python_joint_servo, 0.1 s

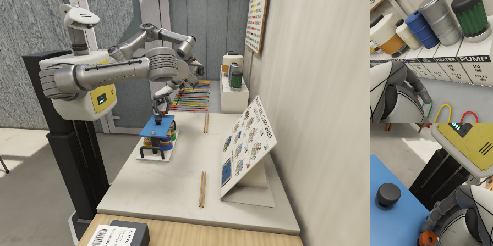R joints 101 19 -99 87 -42 81 59, 386 92 145, 0 1 -100, -97 -23 0, 19, tips 15 30 134, 26 64 135, 6 67 135, -11 46 60. L joints 106 97 -108 110 -111 72 -94, 548 485 218, -1 0 -100, -67 -74 1, 19, tips 16 -26 123, 17 -76 123, 7 -47 80, -11 -43 71. Torso joints 700. Base. Camera 650 -869 583, -13 88 -46, 99 13 -2
right.servo_j([1.757, 0.323, -1.723, 1.515, -0.732, 1.412, 1.035])
right.gripper.move(0.019)
right.move_thumb(0.015, 0.030, 0.134)
right.move_index(0.026, 0.064, 0.135)
right.move_middle(0.006, 0.067, 0.135)
right.move_ring(-0.011, 0.046, 0.060)
left.servo_j([1.852, 1.686, -1.891, 1.915, -1.931, 1.262, -1.645])
left.gripper.move(0.019)
left.move_thumb(0.016, -0.026, 0.123)
left.move_index(0.017, -0.076, 0.123)
left.move_middle(0.007, -0.047, 0.080)
left.move_ring(-0.011, -0.043, 0.071)
torso.move(0.700)
base.move(0.000, 0.000, 0.000)

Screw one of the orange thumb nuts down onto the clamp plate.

right.servo_j([1.712, 0.456, -1.735, 1.645, -0.678, 1.109, 1.392])
right.gripper.move(0.004)
right.move_thumb(0.017, 0.067, 0.119)
right.move_index(0.022, 0.046, 0.128)
right.move_middle(0.006, 0.049, 0.127)
left.servo_j([1.852, 1.687, -1.891, 1.913, -1.930, 1.260, -1.647])
left.gripper.move(0.020)
